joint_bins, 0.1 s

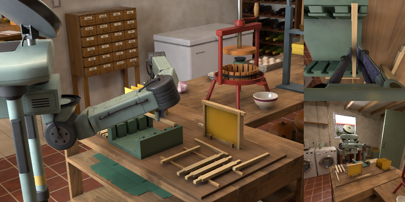R joints 15 108 -83 102 -71 92 -31, 608 304 931, 0 0 -100, 87 49 0, 11. Torso joints 615. Base. Camera 314 -1436 1583, 14 94 -31, 98 -17 -5

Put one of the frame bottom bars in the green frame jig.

129 127 128 129 127 126 128 1 128 128 128 128
